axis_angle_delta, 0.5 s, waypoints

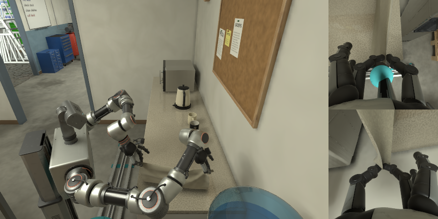R 691 -377 1119, 43 -25 -87, 51 86 0, 0, tips 0 -12 144, 23 75 146, 0 5 146, -23 75 146. L 380 -190 1120, 42 -25 -87, -51 -86 0, 0, tips 0 14 144, 23 -77 145, 0 -3 142, -23 -77 145. Base. Camera 200 -967 1877, 33 81 -48, 92 -38 0

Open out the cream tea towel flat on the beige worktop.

right position: -3.8 -6.4 3.6; rotation: -0.70 -0.71 0.08 1.4; thumb: 0.0 1.1 -0.4; index: 0.0 0.2 0.0; middle: 0.0 -1.7 -0.9; ring: 0.0 0.2 -0.1
left position: -3.8 -6.4 3.6; rotation: -0.71 -0.70 -0.09 1.5; thumb: 0.0 -1.1 -0.5; index: 0.0 0.0 0.0; middle: 0.0 0.8 -0.3; ring: 0.0 0.0 0.0
base: 0.0 0.0 0.0
